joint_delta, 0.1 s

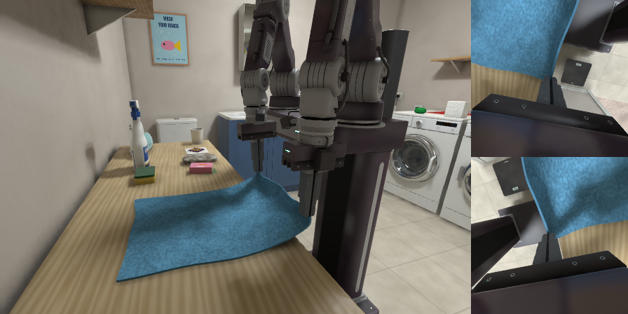R joints -45 34 123 9 24 -53, 269 47 71, -5 4 -100, 100 -2 -5, 2. L joints 31 27 142 2 11 -124, 271 315 71, 2 0 -100, -100 1 -2, 3. Torso joints 644. Camera 543 678 317, -29 -91 -30, -95 30 0

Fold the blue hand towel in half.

R479463531551530477498 L544459525487550469497
